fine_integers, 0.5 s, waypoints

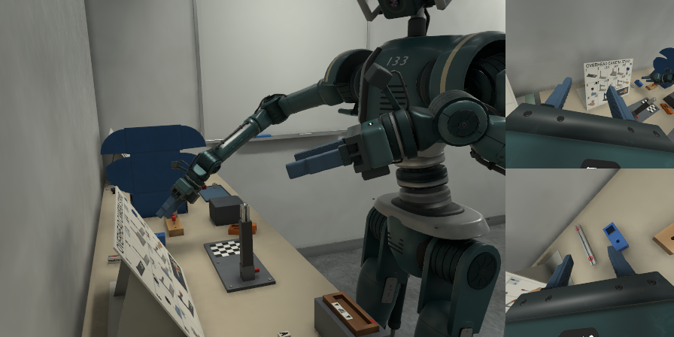R 581 -424 124, 70 -2 -71, -37 -86 -35, 64. L 442 286 404, 81 -50 -30, -53 -85 0, 65. Base. Camera 675 811 526, -29 -93 -22, -95 30 -3
58069,-42388,12430,-26476,7296,-10973,6435,44210,28607,40375,22143,-6407,16204,6500,0,0,0

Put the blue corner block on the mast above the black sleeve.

58752,-46214,10073,-28728,1707,-13373,6435,44215,28608,40371,22145,-6406,16202,6500,-12,-13,0
